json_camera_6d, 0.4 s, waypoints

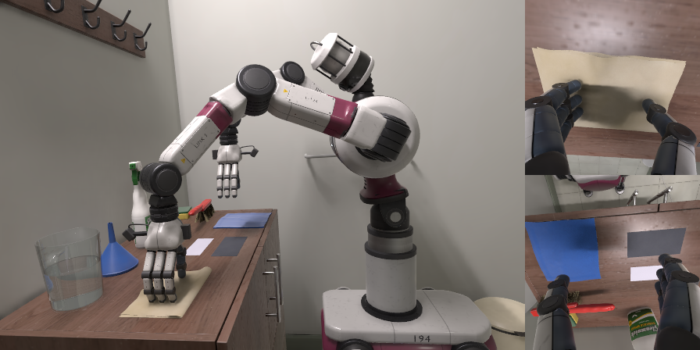R -99 45 1086, 7 99 14, -14 15 -98, 126, tips 0 -75 145, 23 74 147, 0 74 147, -23 74 147. L -201 239 728, 7 99 14, 13 -14 98, 89, tips 0 54 145, 23 -53 146, 0 -53 147, -23 -53 147. Camera 344, -7 -99 -14
{"right": {"position": [-0.099, 0.045, 1.086], "rotation": [0.988, -0.047, -0.149, -0.140, 0.150, -0.979], "gripper": 0.126, "thumb": [0.000, -0.075, 0.145], "index": [0.023, 0.074, 0.147], "middle": [0.000, 0.074, 0.147], "ring": [-0.023, 0.074, 0.147]}, "left": {"position": [-0.201, 0.239, 0.728], "rotation": [-0.988, 0.052, 0.143, 0.135, -0.144, 0.980], "gripper": 0.089, "thumb": [0.000, 0.054, 0.145], "index": [0.023, -0.053, 0.146], "middle": [0.000, -0.053, 0.147], "ring": [-0.023, -0.053, 0.147]}}

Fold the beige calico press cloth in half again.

{"right": {"position": [-0.099, 0.045, 1.086], "rotation": [0.988, -0.047, -0.149, -0.140, 0.150, -0.979], "gripper": 0.126, "thumb": [0.000, -0.075, 0.145], "index": [0.023, 0.074, 0.147], "middle": [0.000, 0.074, 0.147], "ring": [-0.023, 0.074, 0.147]}, "left": {"position": [-0.198, 0.240, 0.728], "rotation": [-0.993, 0.055, 0.108, 0.099, -0.150, 0.984], "gripper": 0.090, "thumb": [0.000, 0.055, 0.145], "index": [0.023, -0.053, 0.146], "middle": [0.000, -0.053, 0.146], "ring": [-0.023, -0.053, 0.147]}}
